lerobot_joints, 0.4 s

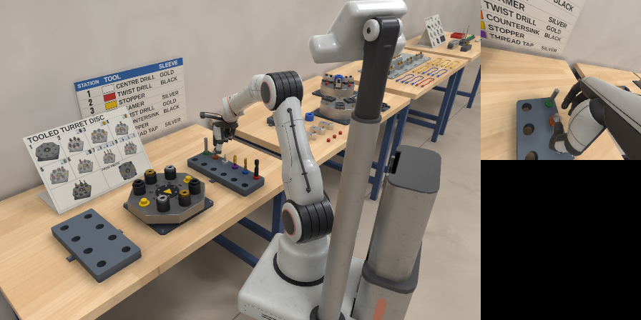R joints 41 27 95 -8 24 13, 610 -444 79, 13 10 -99, 57 -82 -1, 22, tips 24 36 154, 24 97 156, 9 62 105, -14 57 94, -30 56 84. Torso joints 449. Base. Camera -131 803 855, 39 -78 -50, -89 -45 1
{"j1.pos": 41.4, "j2.pos": 26.7, "j3.pos": 95.1, "j4.pos": -8.2, "j5.pos": 23.9, "j6.pos": 12.5, "grip.pos": 16, "thumb_x.pos": 23.8, "thumb_y.pos": 36.3, "thumb_z.pos": 154.1, "index_x.pos": 23.8, "index_y.pos": 97.1, "index_z.pos": 156.0, "middle_x.pos": 9.0, "middle_y.pos": 61.8, "middle_z.pos": 104.8, "ring_x.pos": -14.3, "ring_y.pos": 56.8, "ring_z.pos": 93.6, "little_x.pos": -30.4, "little_y.pos": 55.5, "little_z.pos": 84.3, "t1.pos": 448.9, "forward.pos": 0.0, "left.pos": 0.0, "turn_left.pos": 0.0}

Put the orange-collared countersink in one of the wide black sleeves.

{"j1.pos": 41.4, "j2.pos": 29.8, "j3.pos": 97.0, "j4.pos": -7.3, "j5.pos": 17.9, "j6.pos": 14.7, "grip.pos": 16, "thumb_x.pos": 23.8, "thumb_y.pos": 36.7, "thumb_z.pos": 154.1, "index_x.pos": 24.0, "index_y.pos": 96.7, "index_z.pos": 156.0, "middle_x.pos": 8.8, "middle_y.pos": 61.8, "middle_z.pos": 105.2, "ring_x.pos": -14.2, "ring_y.pos": 56.8, "ring_z.pos": 93.8, "little_x.pos": -30.1, "little_y.pos": 55.5, "little_z.pos": 84.7, "t1.pos": 449.0, "forward.pos": -0.1, "left.pos": -0.2, "turn_left.pos": 0.0}
